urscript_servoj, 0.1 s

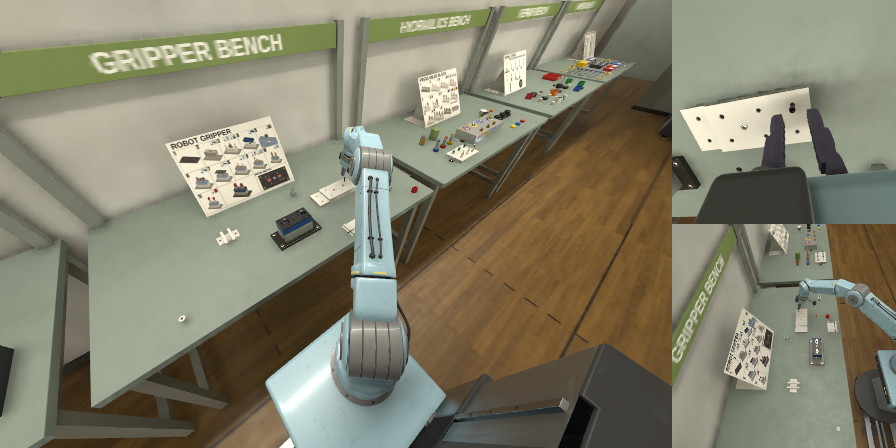R joints 43 63 11 47 -16 66 -58, 662 -435 78, 31 1 -95, 0 -100 -1, 24. Torso joints 457. Base. Camera 3 135 665, 54 -42 -73, -62 -78 0
servoj([0.7424, 1.1073, 0.1848, 0.8242, -0.2714, 1.1464, -1.0073])
rq_move(171)
set_torso([0.457])
set_base([0.000, 0.000, 0.0000])

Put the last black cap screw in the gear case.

servoj([0.7429, 1.1092, 0.1858, 0.8334, -0.2676, 1.1291, -1.0021])
